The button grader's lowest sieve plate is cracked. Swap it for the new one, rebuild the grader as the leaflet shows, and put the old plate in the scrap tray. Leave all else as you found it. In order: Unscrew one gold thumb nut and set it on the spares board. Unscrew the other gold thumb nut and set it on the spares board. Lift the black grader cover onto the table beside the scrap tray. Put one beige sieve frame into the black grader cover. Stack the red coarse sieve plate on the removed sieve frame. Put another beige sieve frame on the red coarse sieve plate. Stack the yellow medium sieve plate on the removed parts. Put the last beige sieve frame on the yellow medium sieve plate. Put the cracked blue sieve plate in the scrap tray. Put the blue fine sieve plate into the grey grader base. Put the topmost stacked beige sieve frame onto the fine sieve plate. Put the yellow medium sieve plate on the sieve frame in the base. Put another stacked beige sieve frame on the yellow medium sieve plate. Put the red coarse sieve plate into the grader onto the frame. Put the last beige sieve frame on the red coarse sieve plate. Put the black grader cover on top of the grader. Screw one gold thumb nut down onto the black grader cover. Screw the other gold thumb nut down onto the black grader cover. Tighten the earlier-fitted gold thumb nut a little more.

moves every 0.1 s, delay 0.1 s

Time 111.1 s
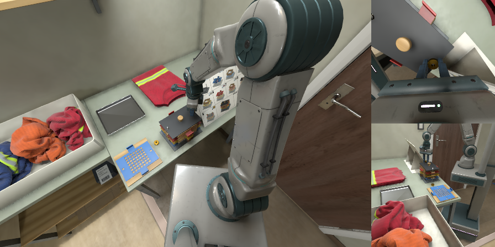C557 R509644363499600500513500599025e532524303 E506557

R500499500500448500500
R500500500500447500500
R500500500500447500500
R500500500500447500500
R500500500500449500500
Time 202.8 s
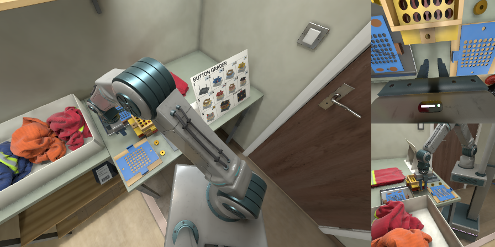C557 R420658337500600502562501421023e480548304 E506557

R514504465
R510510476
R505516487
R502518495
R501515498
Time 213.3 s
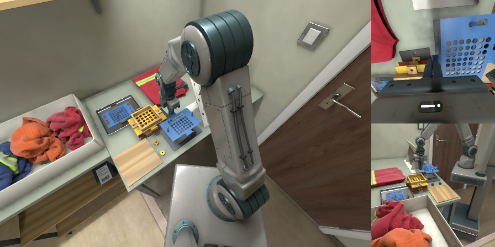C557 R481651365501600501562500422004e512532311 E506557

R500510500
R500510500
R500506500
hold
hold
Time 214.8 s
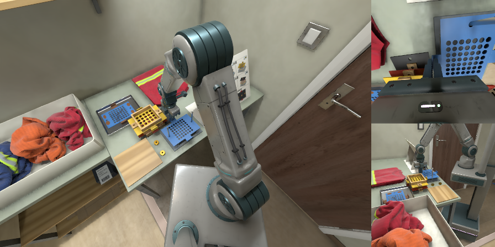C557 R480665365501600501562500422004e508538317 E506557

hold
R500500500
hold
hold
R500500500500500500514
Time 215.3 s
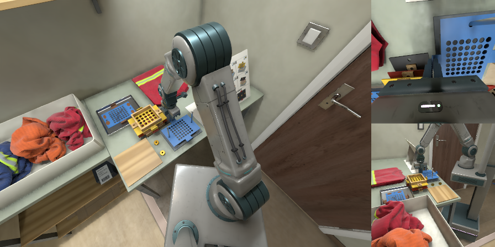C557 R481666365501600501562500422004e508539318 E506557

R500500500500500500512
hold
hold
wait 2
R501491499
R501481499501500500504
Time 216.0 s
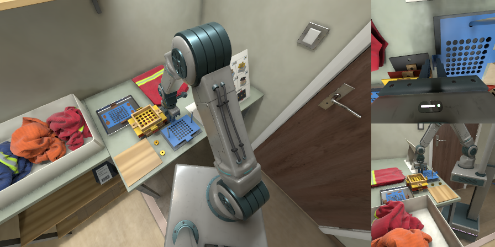C557 R481666365501600501562500422016e508539318 E506557

R499470500
R495464499
R486462494
R478464486
R468478480
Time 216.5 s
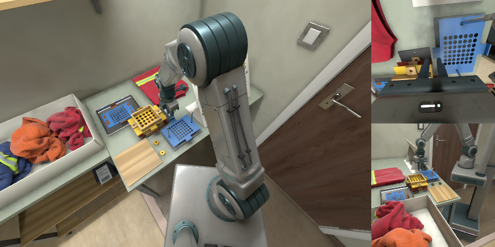C557 R478651364501600502562501422020e511532310 E506557

R462493477
R461502478500501499503
R464502482
R472504486500500500495
R480508490
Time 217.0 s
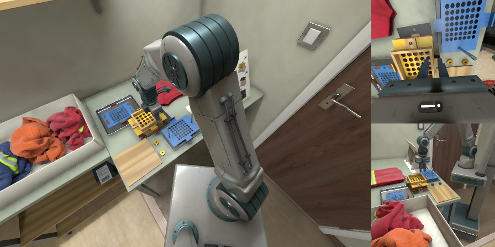C557 R460646354502600502562501421023e505531303 E506557

R490511495
R496512498
R500508499
hold
hold
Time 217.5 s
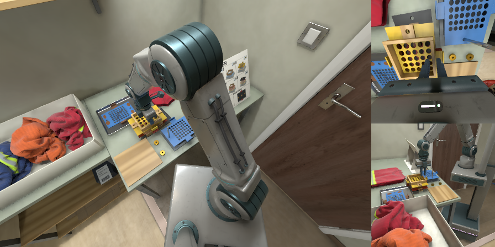C557 R455651351502600502562500422017e500534304 E506557

hold
R501506501
R501511500
R501514499
R500513499
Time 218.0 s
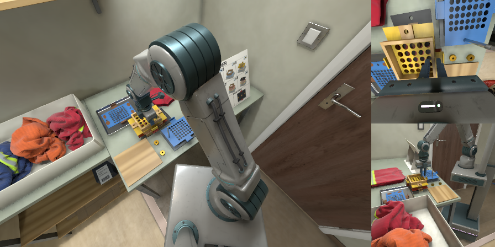C557 R455652351501600502562501421017e499535305 E506557

R500512499
R499510499
R500506499
hold
hold
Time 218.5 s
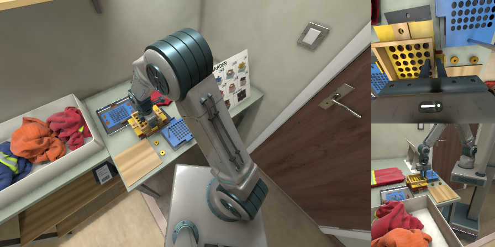C557 R455658350501600502562501422017e497537306 E506557

hold
R500500500500500500483
hold
hold
hold
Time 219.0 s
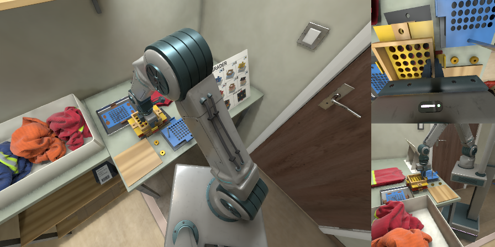C557 R455659351501600502562501422007e497537307 E506557

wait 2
R500495501500500501500
R500490501499500501500
R500487501
R499486500
R499485500
R500483500
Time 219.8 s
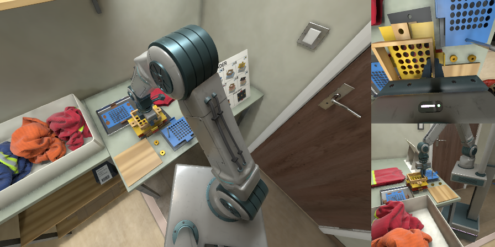C557 R455654351501600501562500421007e499535305 E506557

R501479500
R500472499
R500467499
R503465500
R516471497
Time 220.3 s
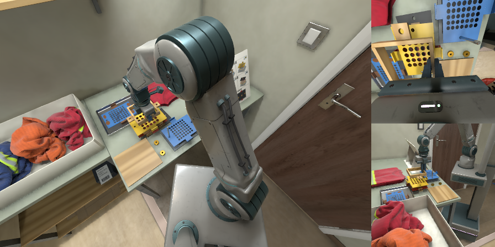C557 R455644351500600501562501422007e504530301 E506557

R531479492
R543489487
R549495485
R550500484
R549501485
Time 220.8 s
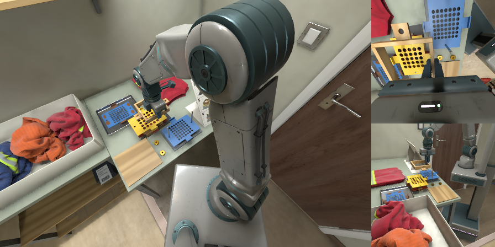C557 R471632346500600501562501422007e517522292 E506557

R547500487
R545499489
R540499489
R534500490
R525503492
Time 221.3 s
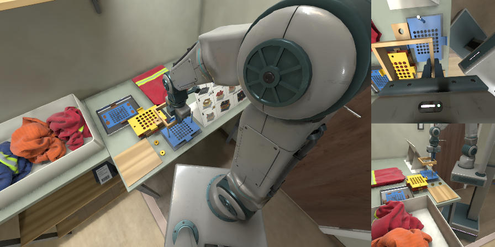C557 R494633340500600501562501421007e529518282 E506557

R517505495
R508507498
R503507500
R501508501
R500508501
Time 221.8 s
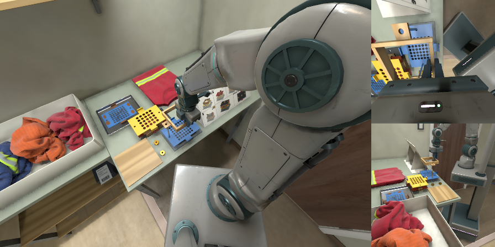C557 R502635337501600501562500422007e532517280 E506557

hold
hold
hold
R501501500
R501502501
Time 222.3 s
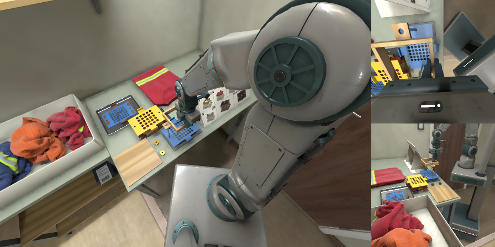C557 R502637337501600501562500422007e531517282 E506557

R501503501
R501503500
hold
hold
hold
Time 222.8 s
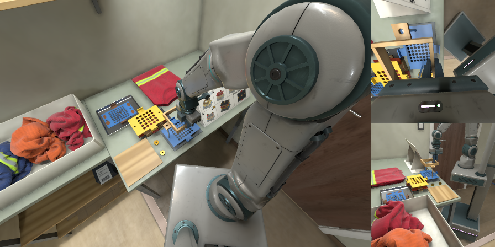C557 R503639338501600501562500421007e531518283 E506557

R499500500
R499501500
R500502500
hold
R501501500
R500502501
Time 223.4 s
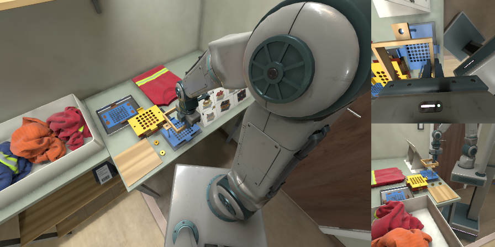C557 R503639337501600501562500422007e530518283 E506557

R500503501
R500503500
R500503499
R500503499
R500503500
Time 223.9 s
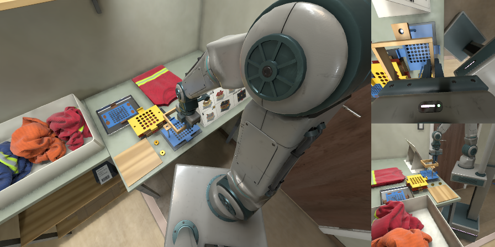C557 R503641338501600501562500421007e530518284 E506557

R500503500
hold
hold
hold
R500505500
R500511500
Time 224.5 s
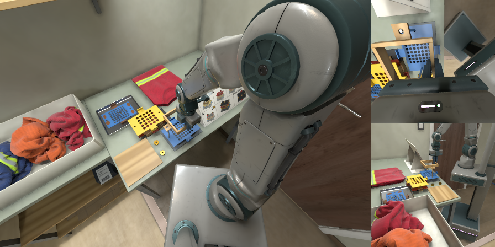C557 R503642338501600501562500421007e529518285 E506557

R500516500
R500516500
R499516499
R499516499
R499517499
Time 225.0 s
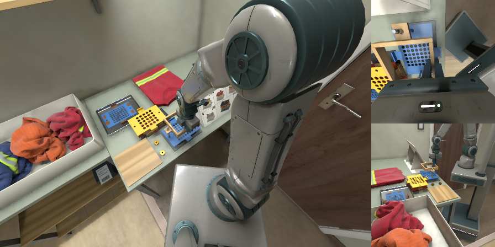C557 R502649337501600501562500421007e525520291 E506557

R500517499500499501500
R500516499
R500515499
R500515500
R500516500
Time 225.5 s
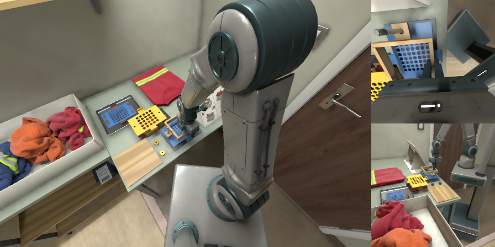C557 R502658337500600501562501421007e521523297 E506557

R500514500
R499511500
R500506500
hold
R500500500
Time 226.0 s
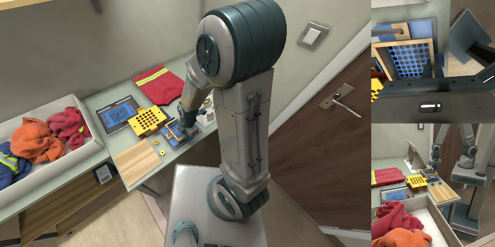C557 R502664337500600501562501422007e518526303 E506557

hold
hold
R500501500
R500502500
R500502500
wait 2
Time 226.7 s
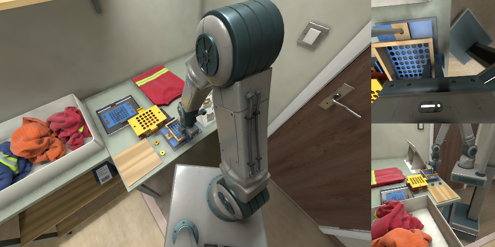C557 R502665338500600501562501422007e518527304 E506557

hold
R500500500500500500515
R500500500500500500510
hold
hold
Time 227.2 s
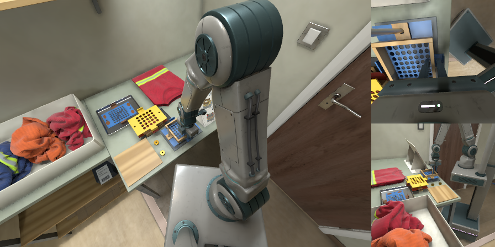C557 R502665338500600501562501422017e518527304 E506557

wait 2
R501491500
R500481501
R498473504
R495470507
R486467514500500499500
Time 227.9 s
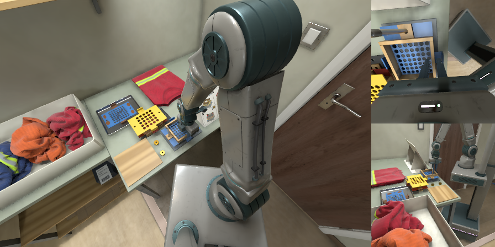C557 R502659338500600501562501422017e521524299 E506557

R476468519
R465479522
R459491523
R455498524
R453499525
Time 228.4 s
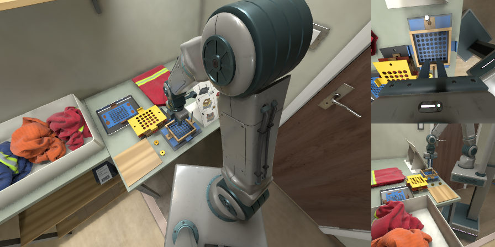C557 R489646348501600501562500422017e519523296 E506557

R454501525
R455503525
R455503525
R455501524501500500500
R455501525
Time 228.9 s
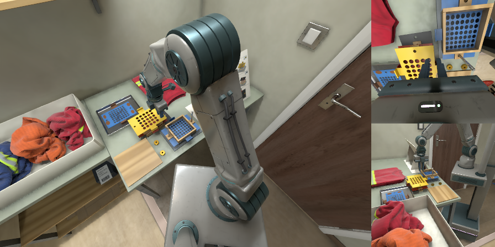C557 R465647360501600501562500422017e505533306 E506557

R455501525
R457502524
R461502522501500500503
R468507519
R476513516501500501496
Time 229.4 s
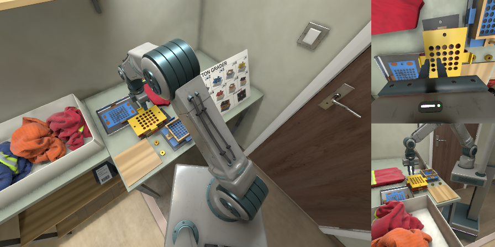C557 R442647373502600501562500422020e492546315 E506557

R483514512500500501500
R489510508
R494506504
hold
hold
